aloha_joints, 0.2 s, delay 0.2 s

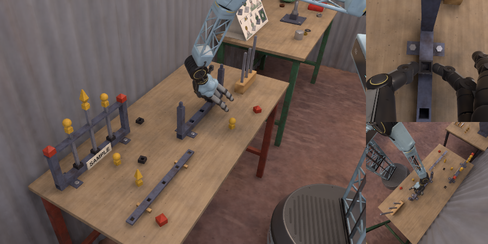R joints 2 72 -7 86 140 -38 48, 700 -220 54, -19 -49 -85, -95 31 3, 23, tips 0 -27 175, 30 95 177, 0 20 177, -30 95 177. Torso joints 689. Base. Camera 519 1135 964, 18 -77 -61, -97 -23 0
[0.033, 1.260, -0.125, 1.509, 2.451, -0.667, 0.839, 0.15, 0.000, -0.027, 0.175, 0.030, 0.095, 0.177, 0.000, 0.020, 0.177, -0.030, 0.095, 0.177, 0.689, 0.000, 0.000, 0.000]

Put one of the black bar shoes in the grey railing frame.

[0.033, 1.260, -0.125, 1.509, 2.451, -0.668, 0.839, 0.17, 0.000, -0.028, 0.175, 0.030, 0.094, 0.177, 0.000, 0.022, 0.177, -0.030, 0.094, 0.177, 0.689, 0.000, 0.000, 0.000]
